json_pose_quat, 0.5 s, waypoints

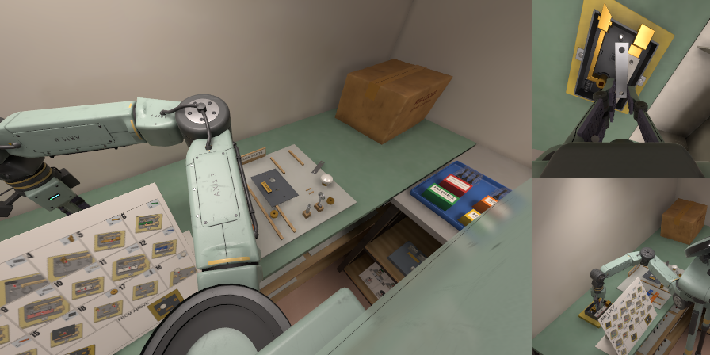R 686 238 101, 0 0 -100, -91 -41 0, 17. Base. Head -30 48. Camera 224 -39 542, 58 -34 -74, -50 -87 0
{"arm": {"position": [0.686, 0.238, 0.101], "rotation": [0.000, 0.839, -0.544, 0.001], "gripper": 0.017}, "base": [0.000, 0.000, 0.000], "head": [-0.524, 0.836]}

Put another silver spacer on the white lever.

{"arm": {"position": [0.686, 0.253, 0.095], "rotation": [-0.003, 0.736, -0.677, 0.001], "gripper": 0.012}}
